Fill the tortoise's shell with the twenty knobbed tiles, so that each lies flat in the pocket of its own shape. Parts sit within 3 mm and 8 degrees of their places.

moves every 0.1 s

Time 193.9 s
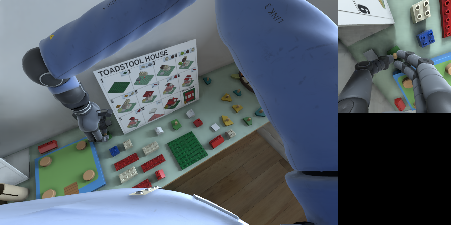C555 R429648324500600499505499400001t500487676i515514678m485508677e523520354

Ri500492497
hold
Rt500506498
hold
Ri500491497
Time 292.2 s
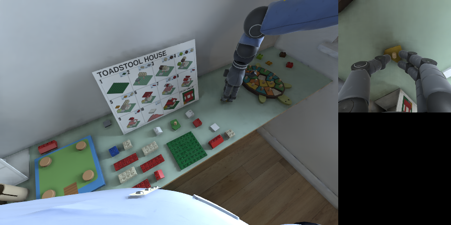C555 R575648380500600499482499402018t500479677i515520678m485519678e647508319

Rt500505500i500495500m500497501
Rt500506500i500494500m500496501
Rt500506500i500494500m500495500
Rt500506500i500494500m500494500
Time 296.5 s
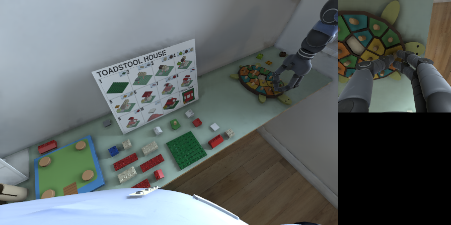C555 R643642388500600499539499408000t500488677i515514679m485505676e673515291

hold
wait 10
R499499499
R499499498
R499500498
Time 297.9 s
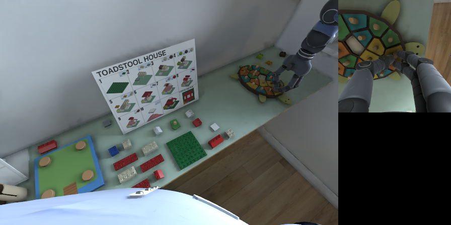C555 R643642387500600499539499408000t500488677i515514679m485505676e673516291

hold
hold
R499500500
hold
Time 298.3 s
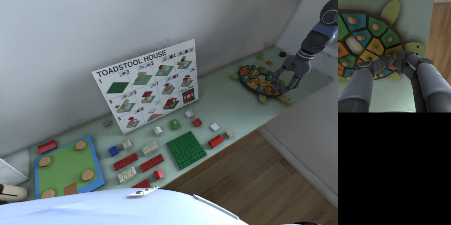C555 R643642387500600499539499408000t500488677i515514679m485505676e673516291

R499500499
hold
R498500499
R498500499t500507497i500489496
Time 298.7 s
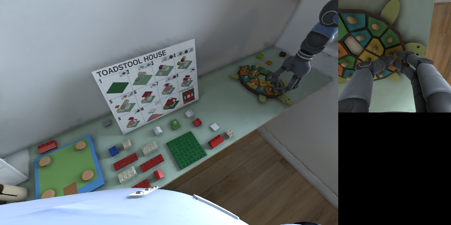C555 R643643387500600499539499408000t500488677i515514679m485505676e673516291

R499500499
R499500499
R499500500
R499500500
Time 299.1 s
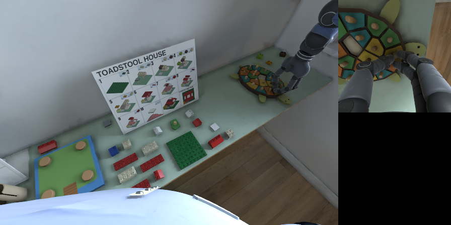C555 R643644387500600499539499408000t500488677i515513679m485505676e673517291

R499500499
R499500499
R499500499
R499501499
hold
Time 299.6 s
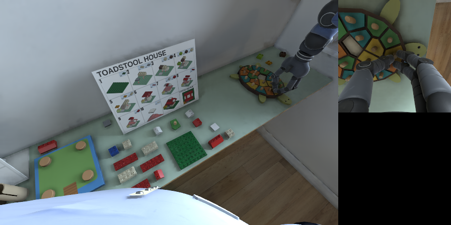C555 R643644388500600499539499408000t500488677i515513679m485505676e673517291

R499498499
hold
hold
hold
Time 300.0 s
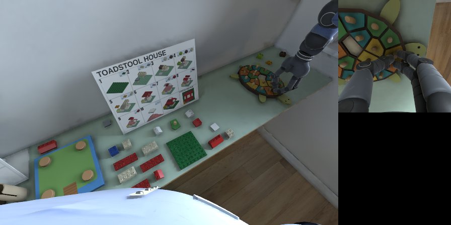C555 R643644387500600499539499408000t500488677i515513679m485505676e673517291

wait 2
Rt500504499i500494498
Rt500501500i500499500
Rt500499500i500501500m500502500
Rt500497500i500503500m500503500
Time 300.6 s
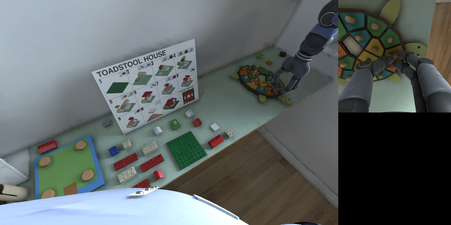C555 R643644387500600499539499408001t500487677i515514679m485506676e673517291

Rt500496499i500504499m500505500
Rt500493499i500507499m500509501
Rt500493500i500505500m500509502
Rt500496500i500502500m500508502
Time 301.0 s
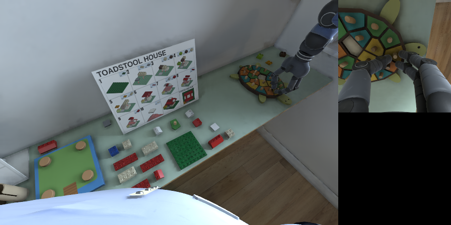C555 R643644387500600499539499408014t500480676i515520678m485514676e673517291

Rm500505501
Rm500503501
hold
hold
R499493499m500501500
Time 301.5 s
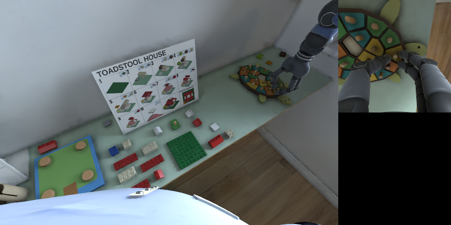C555 R643644387500600499539499408018t500479677i515520679m485519678e673517291

R498487499500499500500
R496480499
R493476498
R482477493500498500500
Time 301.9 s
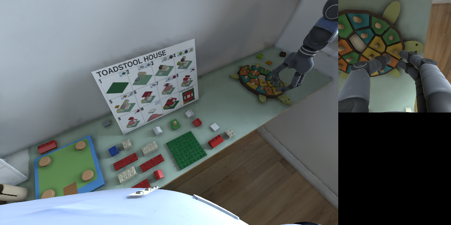C555 R642637387500600499540499408018t500479677i515520679m485519678e673514290

R470481489500497500500
R461488486500497500500e496492503
R456495484500496500500
R455499483499496500500
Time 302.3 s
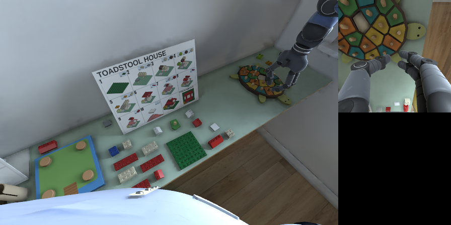C555 R627633382500600500545500411018t500479677i515520679m485519678e672510290

R456499483499496500500
R456499483500496500500
R456499483500495501500e492498509
R456499483499495501500
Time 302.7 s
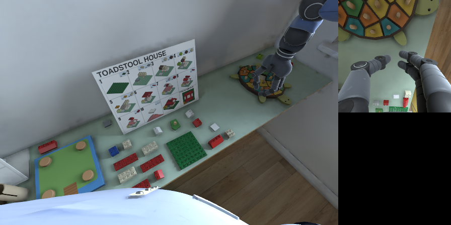C555 R609633375501600500550499414018t500479677i515520679m485519678e669509294

R456498483499495501500
R456498483500495501500
R455500483500495501500e488497517
R455500483500495500500
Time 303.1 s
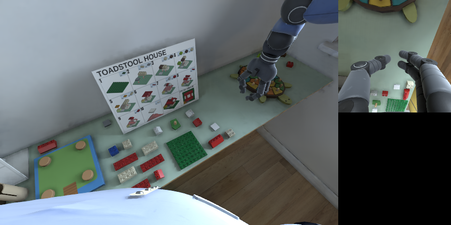C555 R590633368500600499557499418018t500479677i515520679m485519678e664507300

R455499483500495500500
R456500483499495501500
R456499484499494501500e481498519
R455499484500494501500
